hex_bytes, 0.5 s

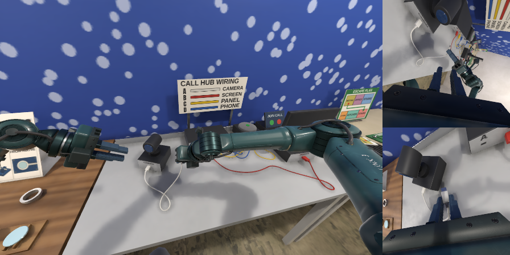R -41 398 377, -46 77 44, 89 36 30, 15. L -217 281 293, 75 57 32, 53 -82 22, 21. Base. Camera 512, 0 53 85, 100 0 0

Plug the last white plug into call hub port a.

9CCBE79F04658556D3FFF8078087FE800800800CFC800800800
